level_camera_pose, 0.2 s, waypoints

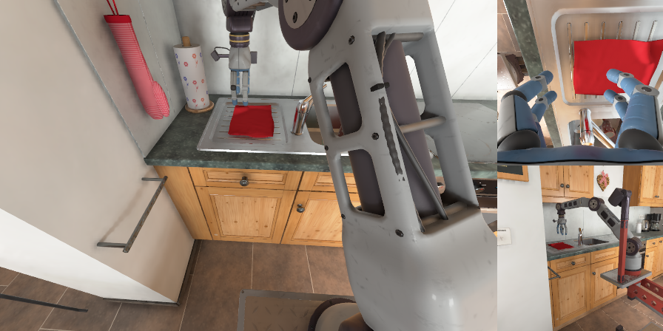R -27 242 618, 0 100 2, 5 -2 100, 80, tips 18 -48 146, 18 48 146, -18 48 146, -18 -48 147. Base. Camera 1260, 0 69 72, 100 0 0
R493560405500600502505498600080t500500500i500500500m500500500r500500500 B500500500

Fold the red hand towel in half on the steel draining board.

R493560402500600501505499600081i500501500m500501500r500499499
